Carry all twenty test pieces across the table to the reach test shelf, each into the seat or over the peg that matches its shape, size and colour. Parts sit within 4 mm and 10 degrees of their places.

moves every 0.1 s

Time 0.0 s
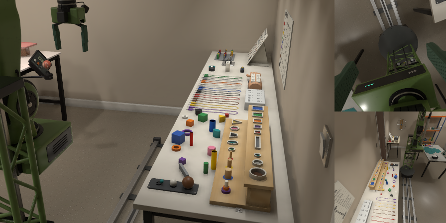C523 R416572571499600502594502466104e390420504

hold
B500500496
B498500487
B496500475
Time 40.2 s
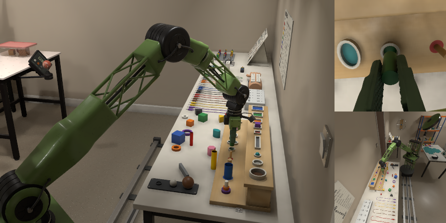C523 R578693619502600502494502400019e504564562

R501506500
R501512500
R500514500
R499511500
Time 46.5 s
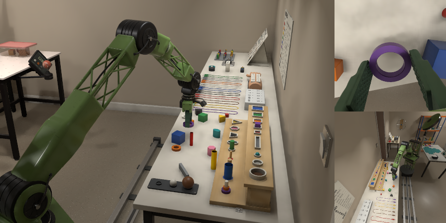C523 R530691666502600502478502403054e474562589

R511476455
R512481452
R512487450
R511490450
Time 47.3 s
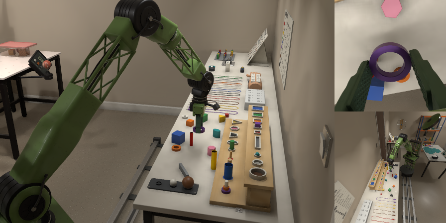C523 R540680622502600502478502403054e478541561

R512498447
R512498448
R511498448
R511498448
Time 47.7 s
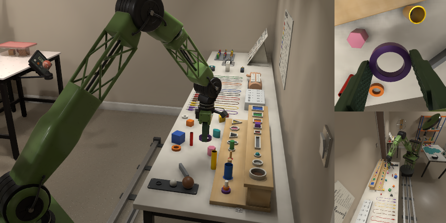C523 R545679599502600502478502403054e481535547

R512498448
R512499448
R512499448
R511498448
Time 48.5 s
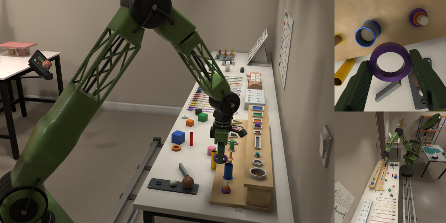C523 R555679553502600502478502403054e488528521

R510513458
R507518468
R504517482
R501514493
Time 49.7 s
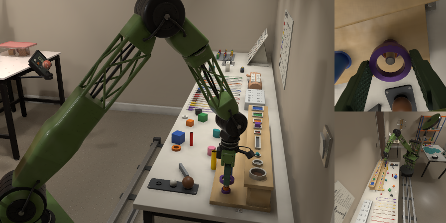C523 R559692537502600501477502403054e498534515

R500518500
R500518500
R500517500
R500516500
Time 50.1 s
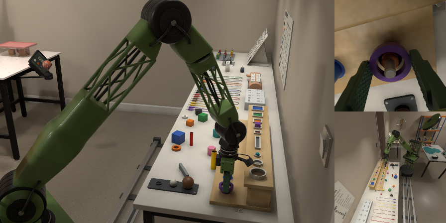C523 R559700537502600501477502403054e503539517

R500511499
R500505499
R500502500
hold
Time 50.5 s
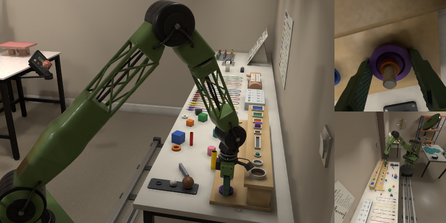C523 R559703537502600501477502403054e505540517

hold
R500501500500500500515
R500501500500500500511
hold
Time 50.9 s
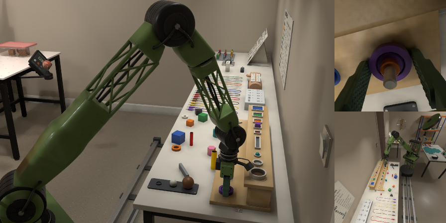C523 R559703537502600501477502403065e505541517

hold
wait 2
R499491500
R496482501500500500493
R485475504
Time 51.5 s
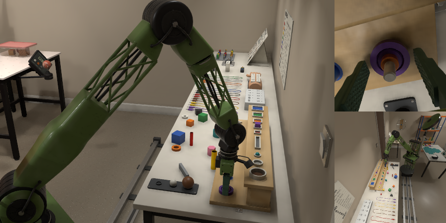C523 R558699537502600501477502403063e502538517

R472473508500500500483
R461477512
R453486514500500500492
R450494515
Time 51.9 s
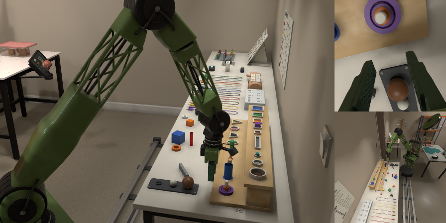C523 R545690541503600501477502403044e489528519

R448497515
R448501515500500501500
R449503515
R455507513
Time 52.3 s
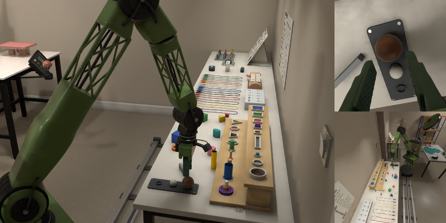C523 R519690549503600501477502403043e477522525

R464511510
R478513506
R490512503
R497507501
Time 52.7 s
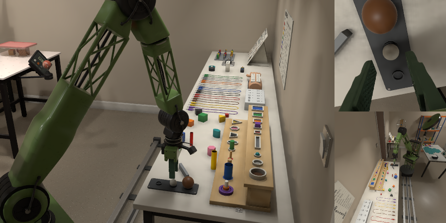C523 R508695552502600501477502403043e476524531

R499502500
hold
hold
R500510500
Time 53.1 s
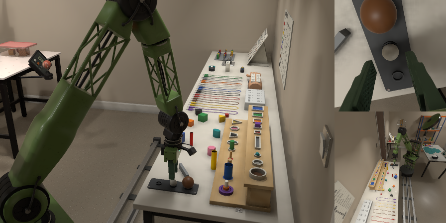C523 R508695552502600501477502403043e476524531

R500520500
R501522500
R500516499
R500511500
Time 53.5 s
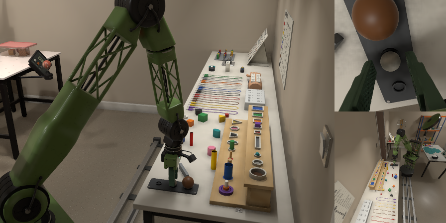C523 R508704552502600501477502403043e483530535

R500508500
hold
hold
R499500500500500500476
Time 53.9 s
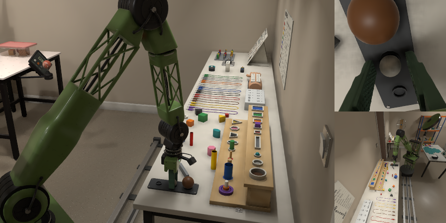C523 R508706552502600501477502403043e485531536

hold
R500500500
hold
R501500500
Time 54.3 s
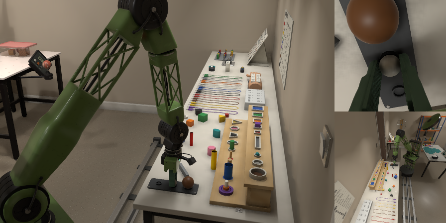C523 R508706552502600501477502403027e485531536

hold
R500500500500500500492
hold
hold
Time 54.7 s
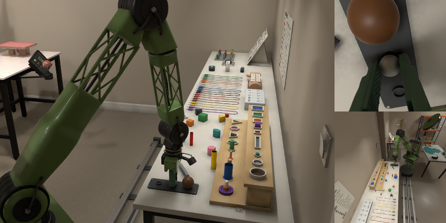C523 R508706552502600501477502403026e485532536

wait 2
R500492500
R501482500
R503469500
R509462500
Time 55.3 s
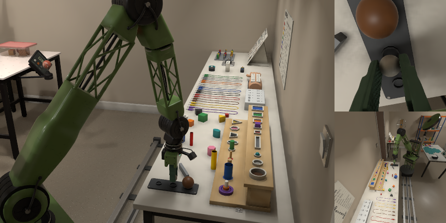C523 R509698552502600501477502403026e479526532

R524462499
R539469499
R548477499
R550483498
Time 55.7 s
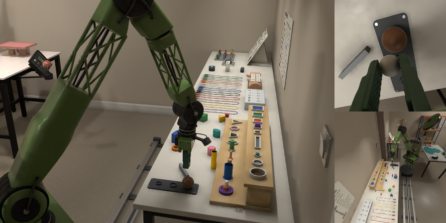C523 R521685551502600501477502403026e475521523

R552488498
R553489498
R554490499
R554491499
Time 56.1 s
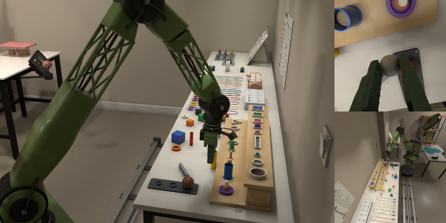C523 R547678551501600501477502403026e484525520

R553491499
R553490499
R553491499
R553492498
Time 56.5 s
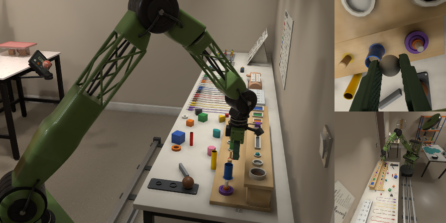C523 R571674550501600501477502403026e495532518

R548494498
R540497498
R526501500
R513506500
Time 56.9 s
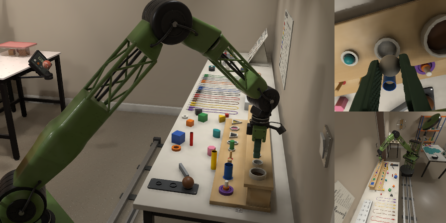C523 R589673549501600501477502403026e504539518

R505504500
hold
hold
hold
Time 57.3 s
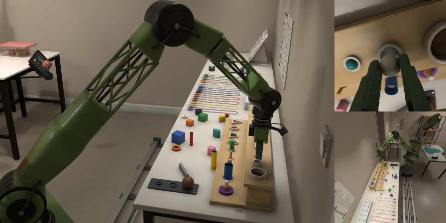C523 R590674549502600501477502403026e505540518

R499506500
R499510501
R500511501
R500508500
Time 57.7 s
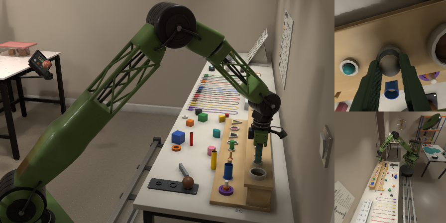C523 R590678550502600501477502403026e506542518

R500506499
R500504500
R500502500
hold
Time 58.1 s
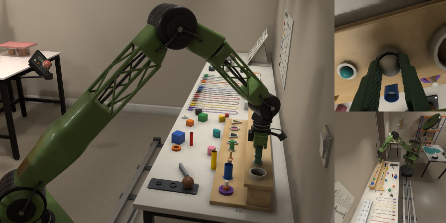C523 R590679549502600501477502403026e507543519

hold
R500500500
R500500500500500500514
R500500500500500500511
hold
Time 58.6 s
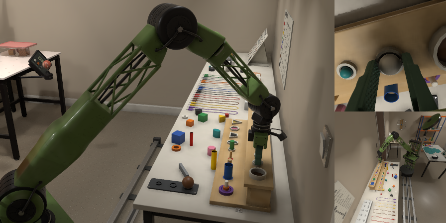C523 R590679549502600501477502403037e507543518

hold
hold
hold
R500492500
R498483502
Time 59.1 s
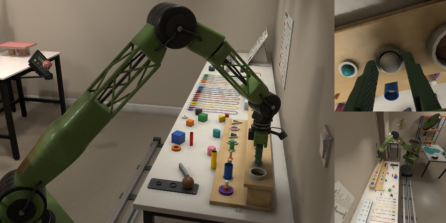C523 R590677550502600501477502403037e506542518

R491478509
R482481519500500500504
R472490529
R465499535
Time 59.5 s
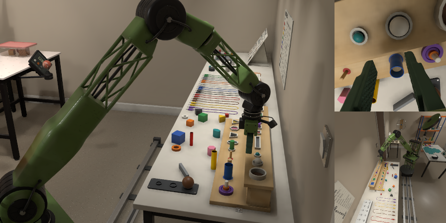C523 R580670559502600501477502403041e499537522

R463508538
R462511538
R462513537
R464515535
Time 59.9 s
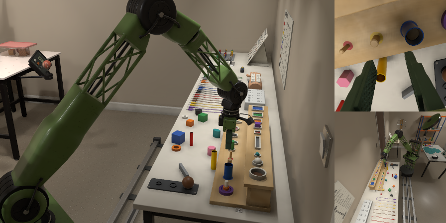C523 R563675576502600501477502403041e491535532

R468516532500500500503
R473516527
R482513518501500501495
R491511509
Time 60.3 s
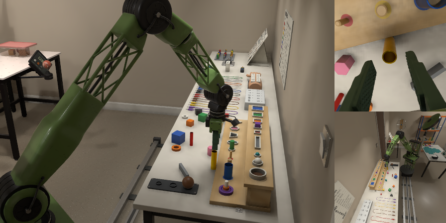C523 R553682586502600502477502403041e488536541

R497506503500500500500
hold
hold
hold
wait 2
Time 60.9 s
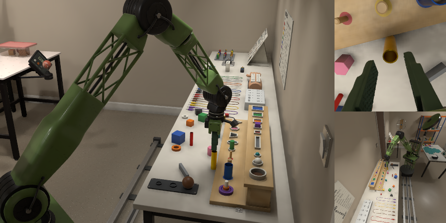C523 R553683586502600501477502403039e488536542

R500511500
R500521500
R501523500
R500519500
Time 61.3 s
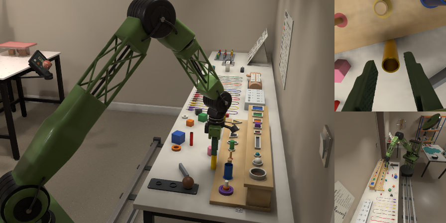C523 R553690586502600501477502403039e491540544

R500518500
R500518500
R500513500
R500508500
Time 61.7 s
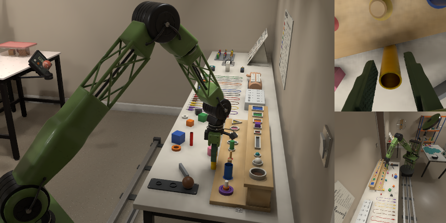C523 R553697586502600501477502403039e494544546

hold
hold
R500500500500500500476
hold
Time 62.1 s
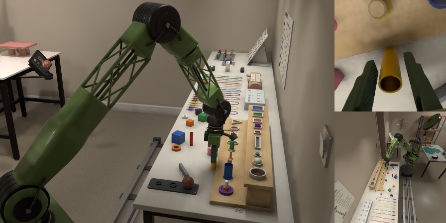C523 R553698586502600501477502403038e495544546

hold
hold
hold
hold
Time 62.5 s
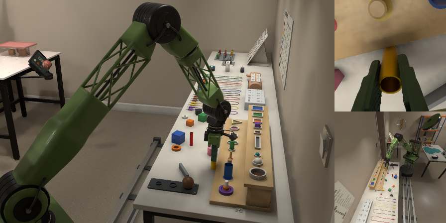C523 R553698586502600501477502403023e495545546

R500500500500500500490
hold
hold
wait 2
R500493500
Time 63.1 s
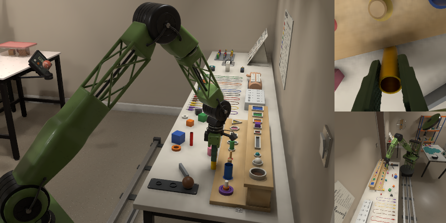C523 R553698586502600501477502403022e495545546

R501484499
R503470499
R508461498
R518462494
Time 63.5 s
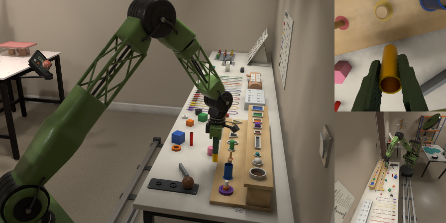C523 R554689586502600501477502403022e490539542

R528470491
R531484491
R528495492
R518505495
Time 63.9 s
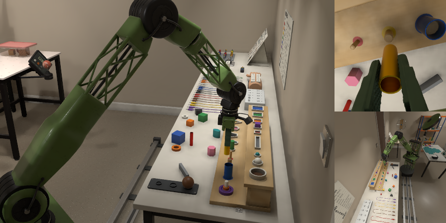C523 R567678582502600501477502403022e494539537

R508507498
R502505499
hold
hold
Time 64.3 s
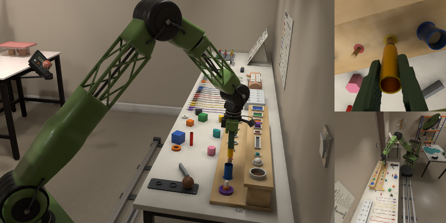C523 R569680581502600501477502403022e495540537

hold
R500508500
R500516500
R500521500
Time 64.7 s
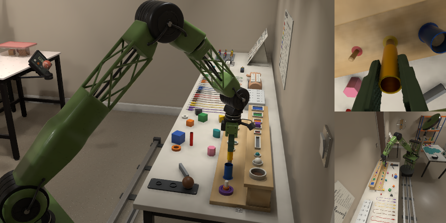C523 R569685581502600501477502403022e497542538

R500519500
R500518501
R500518500
R500513500
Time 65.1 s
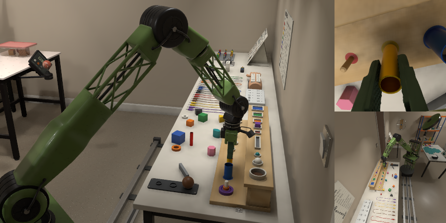C523 R569693581502600501477501403022e501546540

R500506500
R500501500
hold
hold
R500500500500500500514
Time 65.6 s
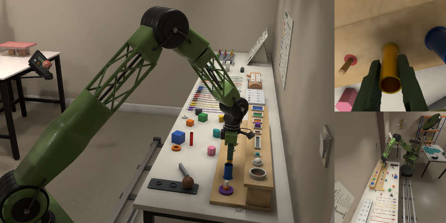C523 R569694581502600501477502403022e501547541

R500500500500500500510
hold
hold
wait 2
R500492500
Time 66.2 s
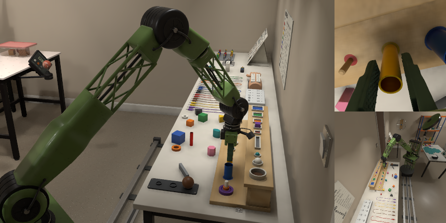C523 R569694581502600501477502403033e501547541

R500482500
R498470502
R494465506500499500510
R482469516500497500500
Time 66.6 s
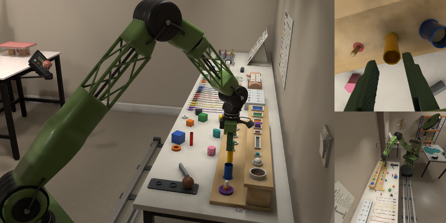C523 R567680583502600501478502402040e496541539

R470479526500494500522
R463490533500491500500
R460497534500489500508
R459502535500489501500
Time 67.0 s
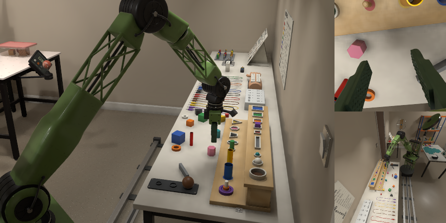C523 R550676598502600502492502400058e484536545

R459503535500489501500
R459507535500489500500
R459510535500489500500
R460513535500489500500
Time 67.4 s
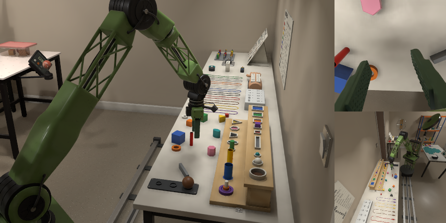C523 R532680613502600502510501400058e475535555

R460515534500489501500
R462521533501489501500
R466527530501490500500
R473532523500492500500
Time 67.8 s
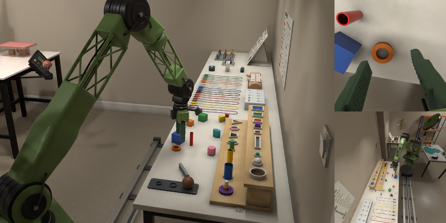C523 R516690627501600502525502403058e469539567

R482533515500494500500
R492527508
R497517503
R499507500
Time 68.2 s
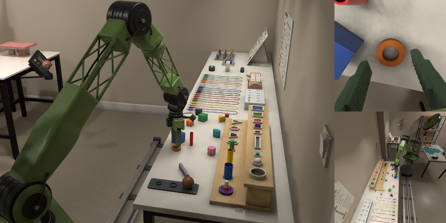C523 R512700630501600502529502404058e470546575

hold
R500500500
hold
R501501500
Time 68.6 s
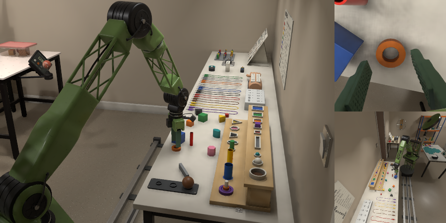C523 R512701630501600502529502404058e470546575

R501507500
R501513500
R501515500
R500512499
